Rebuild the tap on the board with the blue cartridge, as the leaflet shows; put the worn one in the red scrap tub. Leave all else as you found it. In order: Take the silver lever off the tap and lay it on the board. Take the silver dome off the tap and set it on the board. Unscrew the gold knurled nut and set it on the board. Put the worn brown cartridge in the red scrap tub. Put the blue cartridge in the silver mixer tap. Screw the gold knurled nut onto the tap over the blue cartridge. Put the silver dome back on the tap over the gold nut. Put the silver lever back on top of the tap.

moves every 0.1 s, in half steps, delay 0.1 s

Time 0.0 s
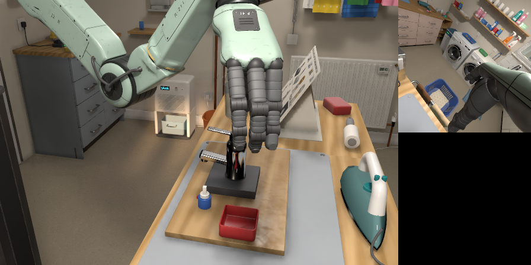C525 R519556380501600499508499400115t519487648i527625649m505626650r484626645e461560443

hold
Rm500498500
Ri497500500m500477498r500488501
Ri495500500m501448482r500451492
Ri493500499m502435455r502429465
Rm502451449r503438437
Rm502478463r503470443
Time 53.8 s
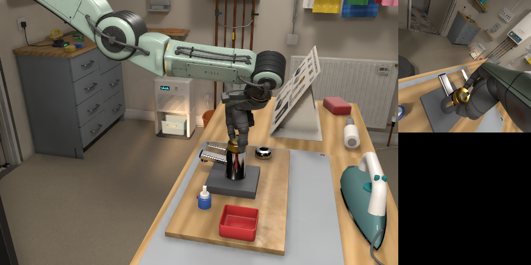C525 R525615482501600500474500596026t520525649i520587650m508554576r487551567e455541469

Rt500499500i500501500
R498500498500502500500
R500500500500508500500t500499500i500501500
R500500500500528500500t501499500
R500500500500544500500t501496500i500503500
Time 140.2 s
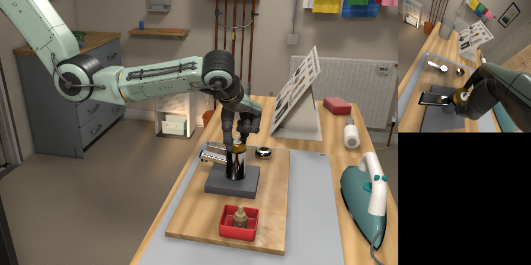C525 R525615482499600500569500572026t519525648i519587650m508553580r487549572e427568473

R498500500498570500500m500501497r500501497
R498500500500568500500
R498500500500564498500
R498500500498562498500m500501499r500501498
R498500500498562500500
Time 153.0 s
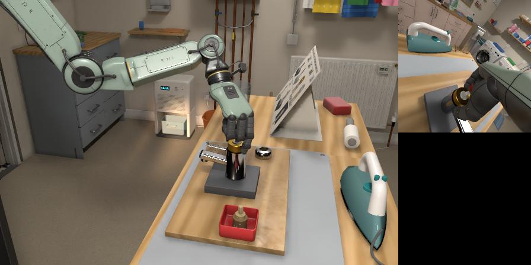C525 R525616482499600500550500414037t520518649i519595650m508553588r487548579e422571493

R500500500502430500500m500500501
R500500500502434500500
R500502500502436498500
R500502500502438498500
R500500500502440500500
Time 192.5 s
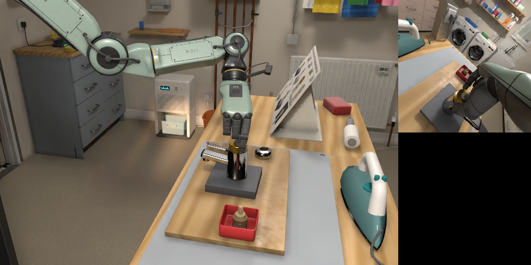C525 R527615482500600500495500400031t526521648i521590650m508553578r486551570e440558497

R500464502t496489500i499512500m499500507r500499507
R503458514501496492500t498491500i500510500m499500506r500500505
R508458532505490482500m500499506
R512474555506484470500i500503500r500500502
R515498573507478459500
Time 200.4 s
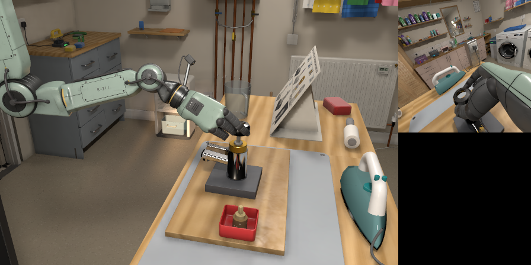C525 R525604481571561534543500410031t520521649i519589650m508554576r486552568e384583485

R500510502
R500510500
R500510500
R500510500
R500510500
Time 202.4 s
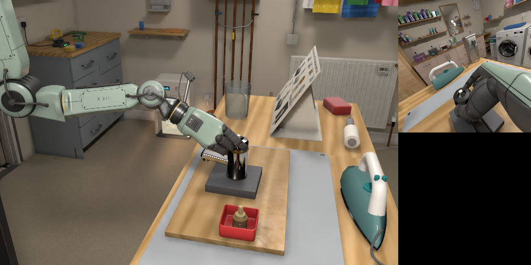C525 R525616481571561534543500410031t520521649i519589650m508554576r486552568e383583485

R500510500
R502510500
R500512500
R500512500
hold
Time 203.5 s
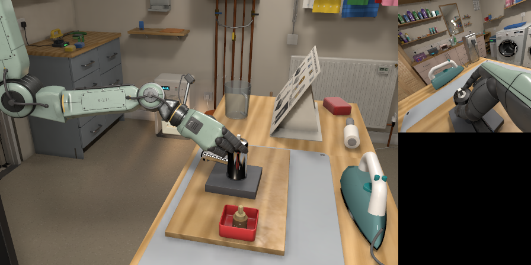C525 R525617481571562534543500410031t519521649i519589650m508554576r486552568e383583485

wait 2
R502500500t501511499i502489499
R502502500t501500500i500500501
Rt500499500i500501500
hold
Rt500499500i500501499
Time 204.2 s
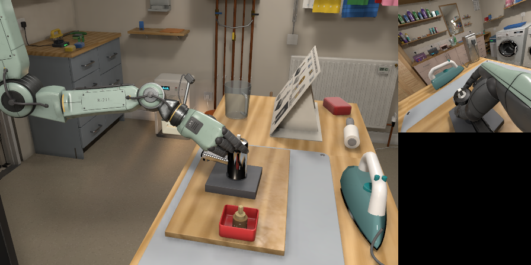C525 R525617481571561534543500410034t519519649i519590651m508554576r486552568e383583485

hold
R500498500t500496500i500505500m500500501r500500501
R498492500t501492500i500508500m500499506r500498505
R498478500t501492500i500509500m500498509r500497508
R500464502t501496500m500498509r500497508
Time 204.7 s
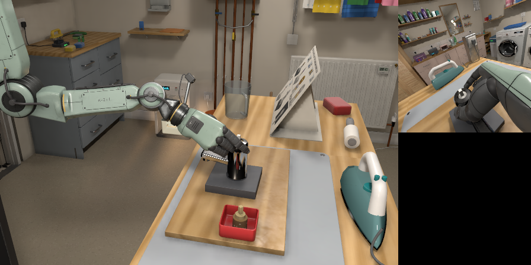C525 R525616481571561534543500410040t519515649i519595650m508553577r486551569e383583485

R498448506m500500507r500499506
R495436514500502500500t500501500m500501505r500500504
R485440541500504502500
R476452566500506502500
R469476582498508500500m500500501
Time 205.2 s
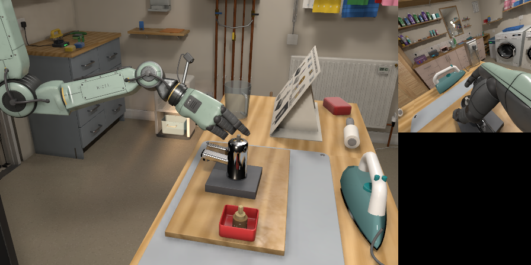C525 R523602486571562533541501409046t520511649i519601650m508553588r486549579e383583485

R468504588498508500500r500500501
R471534582500506502500
R477560570500506502500
R480576559500508502500
R481582551500506502500
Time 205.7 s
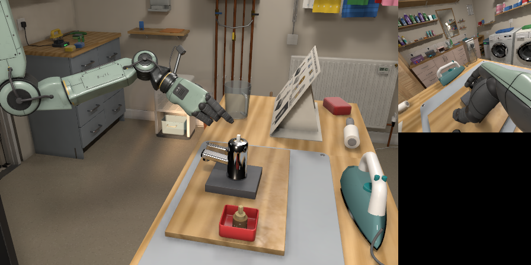C525 R515606507573563526534500406046t519511649i519601650m508553589r486549580e381583488

R483584545500506502500
R485584543500506502500
R496574534500504502500
R510560525500502502500
R519544515
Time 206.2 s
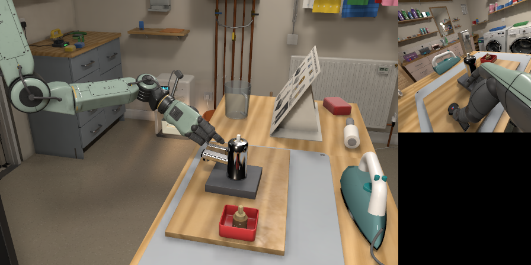C525 R512628519575563521528500404046t519511649i519601650m508553589r486549580e386582492

R521530509
R512514503
hold
hold
hold
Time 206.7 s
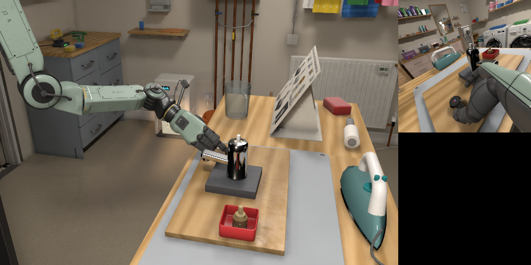C525 R516636522574564521528500404046t519511649i519601650m508553589r486549580e391581495

hold
R514514505500504500500t500504500i500496500
R527526508t500505500i500494500
R531530512500504502500t500505500
R527530510t500505500i500495500
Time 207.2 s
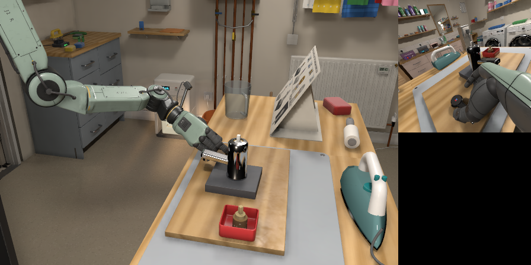C525 R519639523574564520526500403040t519515649i519596650m508553589r486549580e398579499

R522526507500502500500t500504500i500495500
R516522503t500504500i500495500
R510512501t500504500i500495500
Rt500504500i500495500
Ri500496500
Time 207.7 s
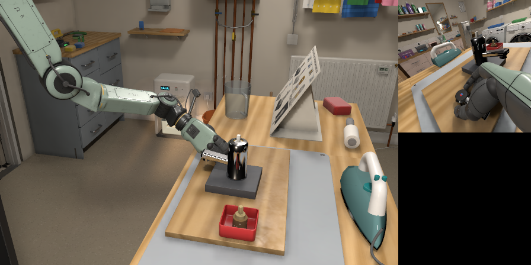C525 R524645524575564519524500403032t520520649i519590650m508553589r486549580e404577502

Rt499504500i500496500
Rt499504500i500496500
Rt499505500i500496500
Rt499505500i500496500
Rt499505500i500496500
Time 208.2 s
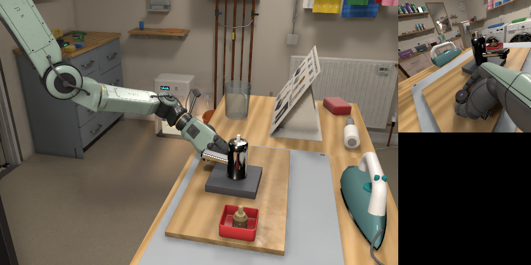C525 R524645524575564519524500403025t520524649i520584650m508553589r486549580e404577502

Rt499500499i500496500
Rt499505499
Rt500512498i502490498m500500497r500500497
Rt500518496i502486496m500499496
Rt500514497i501489497r500500496
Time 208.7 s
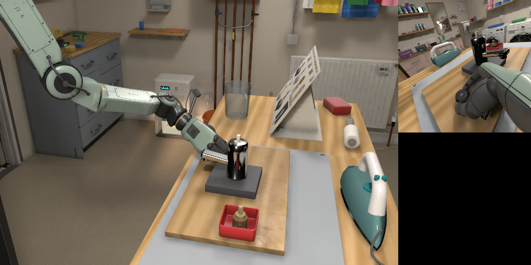C525 R524645524575564519524500403022t520526649i520582650m508553589r486549579e404577502

Rt500511498i501491498m500500496r500500497
R500498500t500507499i501493499m500500496r500500497
R500482500m500500496r500500497
R500464498m500500496r500501497
R501448484m500500496r500501497
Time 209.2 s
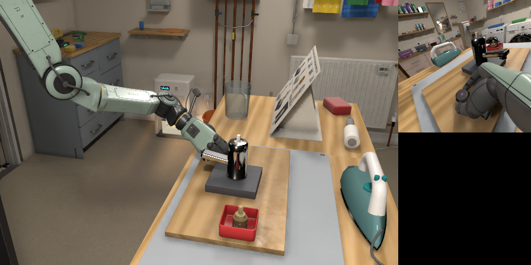C525 R524643524574564519524500403021t520527649i520583650m508552582r486549574e403577502

R500436468500502500500m500500496r500501497
R499426452500504500500t501509499i501491498m500501497r500501497
R502420442t501511498i501489497m500501498r500501497
R502418438500504498500t501513498i502487497m500502498
R502418438t501515497i502486497r500501498
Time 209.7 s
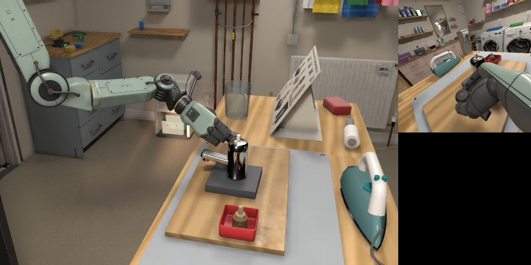C525 R524625514574564518523500403021t520527649i520582650m508553577r486551569e396580495

R502418438500504500500t502517496i502485496
R502420436500506500500t502517496i503484496
R501426430500506498500
R501442424
R501472426498504500500
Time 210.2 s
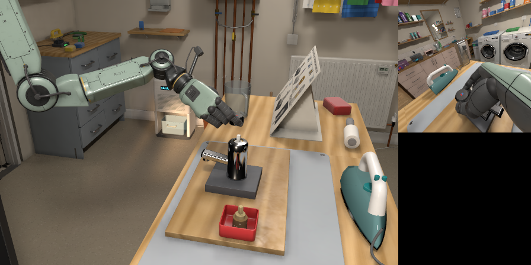C525 R524603496575564515519501402021t520528649i521582650m508554576r486552567e392581490

R502502436
R501522460500504498500
R499528484
R498518498
hold
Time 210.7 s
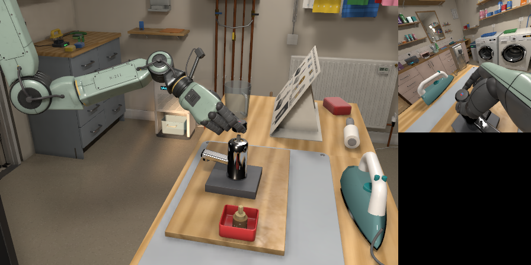C525 R525603482576564513516500401021t520528649i521582650m508554576r486552567e390582488

hold
hold
hold
R502502500498500506500
R502504502499500510500
R502506502499500510500
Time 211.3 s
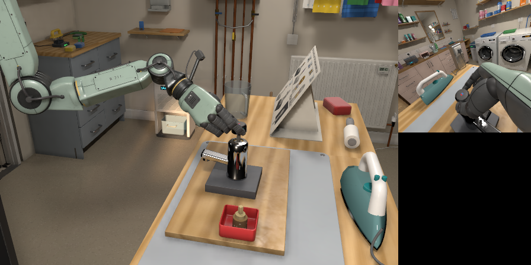C525 R525604482575565512516500401021t520528649i521582650m508554576r486552567e390582488

R502506502499500510500
R500506500499500508500t503516496
R500508500
R500510500
R500510500
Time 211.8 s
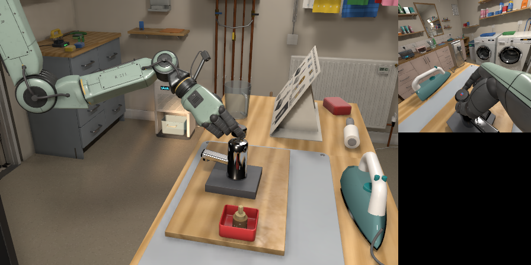C525 R525607482570571511516500401021t521528648i521582650m508554576r486552567e393581488

R498512500
R500512500
R500510500
R500508500
R500510500
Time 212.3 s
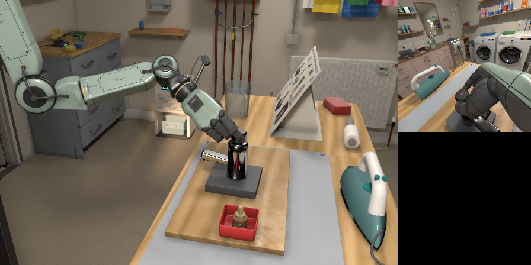C525 R525610482570571511516500401021t521528648i521582650m508554576r486552567e393581488

R500510500
R500510500
hold
hold
R502500500
